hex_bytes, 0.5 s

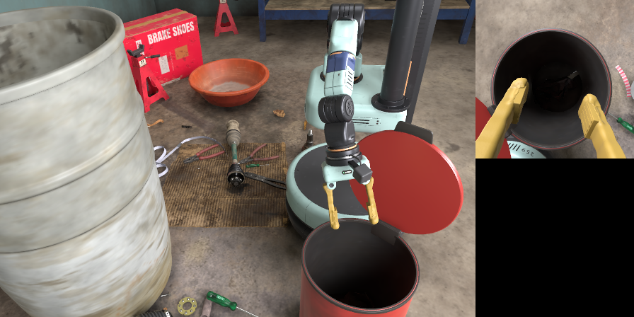R 190 576 526, 14 89 -43, -98 18 5, 60. Camera 1041, -5 61 79, 100 8 0

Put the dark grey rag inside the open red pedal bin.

8BF7A965E7ED8257F9674
